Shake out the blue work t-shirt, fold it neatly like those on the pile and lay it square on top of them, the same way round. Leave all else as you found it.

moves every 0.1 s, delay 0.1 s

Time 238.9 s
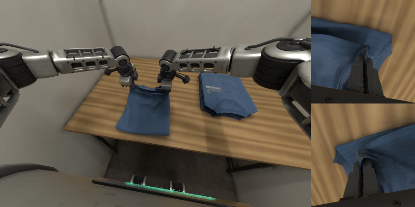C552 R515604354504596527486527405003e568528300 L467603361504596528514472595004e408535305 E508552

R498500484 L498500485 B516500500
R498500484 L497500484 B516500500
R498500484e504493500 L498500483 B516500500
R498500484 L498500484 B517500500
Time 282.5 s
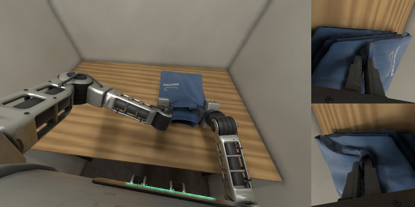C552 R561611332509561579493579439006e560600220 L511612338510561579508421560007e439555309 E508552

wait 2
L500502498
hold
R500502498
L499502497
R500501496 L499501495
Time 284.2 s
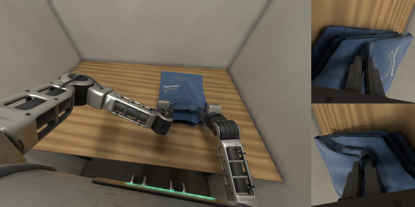C552 R561611328509561579493579439006e561600216 L511611334509561579508421560007e439556308 E508552

R500499501500500500504 L500499501499500500503
R500497502500500500514 L500497503499500500513
R500494503 L500494504
R500494503499500500512 L501494504500500500512
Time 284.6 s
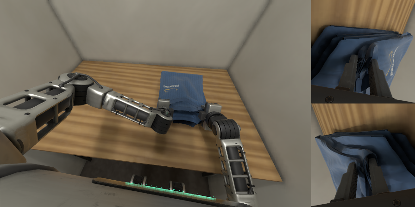C552 R561610329509561579493579439020e561600217 L511610335510562578508421561020e439555309 E508552

R500493503 L501494503
R500495501500500500508 L500494501500500500509
R499496497 L499495496
R499497491 L498497492
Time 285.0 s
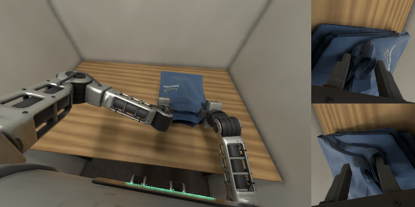C552 R561608329509561578493579439040e561600219 L511608335510562578508421561041e438554309 E508552

R499499487499500500500 L498498487499499500500
R499500487498500500500 L498499486e502501500
R499500492 L499500490499500500500e502499501
R500500497499500500505 L499500497499500500504
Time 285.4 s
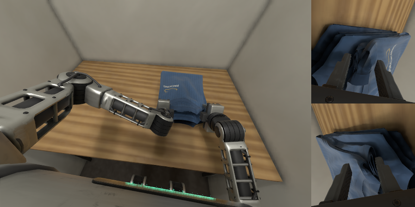C552 R560607324509563577493578438040e561599215 L510607330509562578507422562041e439555309 E508552

L500500500
R500500500500500500497 L501500500500500500497
R500500500
L500500500
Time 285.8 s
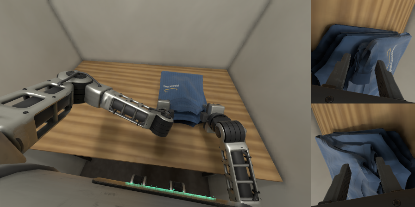C552 R560607324509563577493578437042e561599215 L510607330509563577507422562042e439554309 E508552

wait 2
R500493499 L500493499
R500485498 L500485498
R498479500e496501509 L500480500
R497478504 L500480504
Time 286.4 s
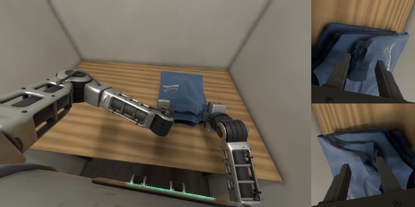C552 R560604324509563577493578437042e561599216 L510604329509563577507422562042e439553310 E508552

R496481511 L502482511
R496487518 L503488517
R497496522 L502495522
R499503523 L502502523
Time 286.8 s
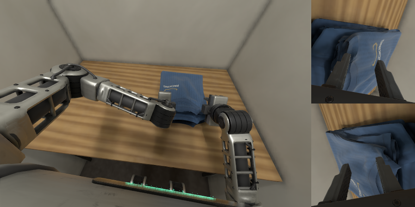C552 R559597328509563577493578437042e560600225 L511597333509563577507422562042e438549311 E508552

R500510518 L502510518
R501516511 L502515510
R500518502 L501518502
R499517497 L500517498e502506498
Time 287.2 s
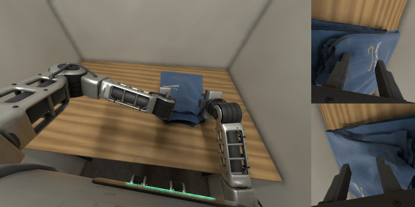C552 R559600335509563577493578437042e560600230 L511600341509563577507422563042e437550311 E508552

R499515495 L500515496
R500512495e496501489 L499512495
R500507496e496501493
L500503498
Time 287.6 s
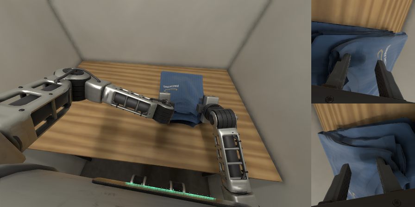C552 R558606334509563577493578438042e559600225 L511606340509563577507422562042e438552310 E508552

hold
hold
hold
R500501497 L499501496
R501501494 L499501493
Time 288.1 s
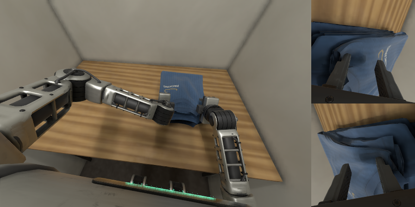C552 R558606333509562578493578438042e559600224 L512606339509562578507422562041e438553310 E508552

R501501491 L499501490
R500502489 L499501489
R500502489 L499502489
R500502490 L498502490
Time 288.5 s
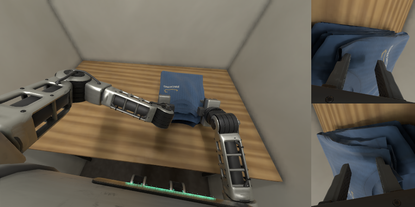C552 R559607330509562578493578438042e559600221 L511607335509563577507422562042e438554309 E508552

R501502492 L499501492
R501502494 L500501495
hold
hold
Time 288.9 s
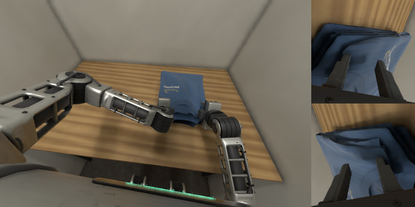C552 R559607327509563577493578438042e560600218 L511607333509563577507422562042e439555309 E508552

R500501499
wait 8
R500501496 L499500496
R500502492 L499501492
R500501489 L499501490
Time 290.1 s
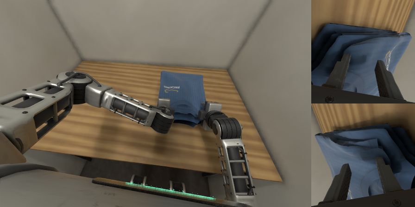C552 R559607325509563577493578437042e560600216 L511607331509563577507422562042e439555309 E508552

R499500488 L499500489
R499498487499500500500 L499499487499500500500
R499496487498500500500 L498497486498500500500e502498501
R499494486497500501500 L498494485497500501500
